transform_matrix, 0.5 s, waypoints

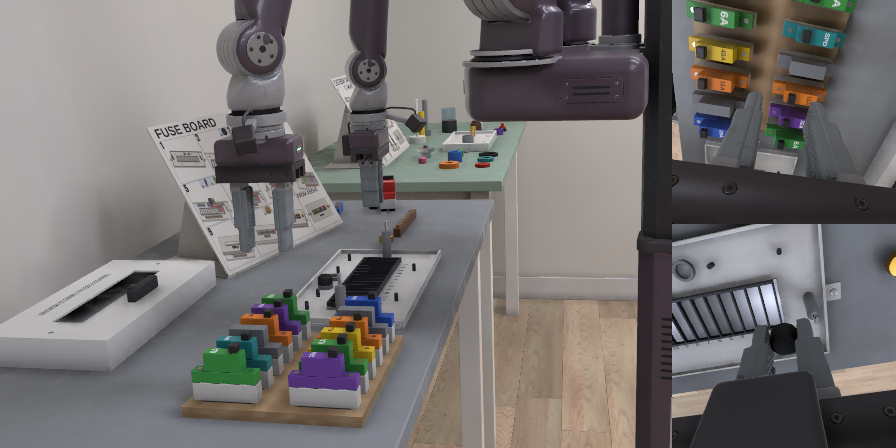R 356 -43 122, 0 -1 -100, 14 -99 1, 23. L 300 471 180, 0 0 -100, 99 14 0, 37. Base. Camera -179 1367 427, 39 -89 -22, -92 -38 -6
right matrix: 0.991 0.137 -0.003 0.356 0.137 -0.991 -0.010 -0.043 -0.004 0.009 -1.000 0.122; gripper: 0.023
left matrix: -0.142 0.990 0.001 0.300 0.990 0.142 -0.002 0.471 -0.002 0.000 -1.000 0.180; gripper: 0.037
base: 0.000 0.000 0.000

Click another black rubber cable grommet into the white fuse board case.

right matrix: 0.990 0.138 -0.001 0.385 0.138 -0.990 -0.002 0.055 -0.001 0.001 -1.000 0.113; gripper: 0.000
left matrix: -0.142 0.990 0.000 0.300 0.990 0.142 -0.002 0.471 -0.002 0.000 -1.000 0.180
